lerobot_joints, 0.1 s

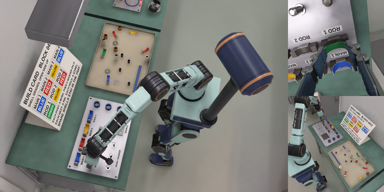R joints -48 49 4 81 -13 45 59, 439 453 77, 14 0 -99, -1 100 0, 45. Torso joints 430. Base. Camera 256 789 1641, 0 -43 -90, -97 -21 10
{"j1.pos": -48.2, "j2.pos": 49.4, "j3.pos": 4.0, "j4.pos": 80.9, "j5.pos": -13.2, "j6.pos": 45.3, "j7.pos": 59.2, "grip.pos": 33, "t1.pos": 430.4, "forward.pos": 0.0, "left.pos": 0.0, "turn_left.pos": 0.0}

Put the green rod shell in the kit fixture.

{"j1.pos": -48.8, "j2.pos": 49.8, "j3.pos": 3.6, "j4.pos": 81.5, "j5.pos": -13.8, "j6.pos": 44.3, "j7.pos": 59.5, "grip.pos": 26, "t1.pos": 430.4, "forward.pos": 0.0, "left.pos": -0.1, "turn_left.pos": 0.0}
